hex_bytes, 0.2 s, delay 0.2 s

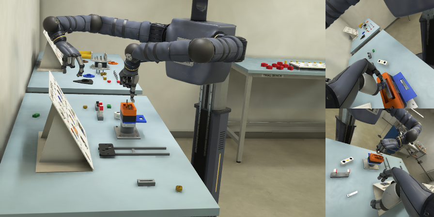R -367 404 1957, 0 100 0, 90 0 -44, 63, tips 15 8 124, 24 86 126, 6 86 126, -10 40 66, -21 39 60. L -98 467 1894, 1 100 0, 20 0 -98, 2, tips 16 -35 124, 16 -59 125, 6 -45 63, -10 -43 56, -22 -42 51. Base. Camera 1490, 2 27 96, 100 -8 0

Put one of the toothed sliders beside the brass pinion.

80080080080080080058D8008008008008008008008008008008008008008008007F8803808800800800FFF800800800800800800800800800800800800800800800800800800
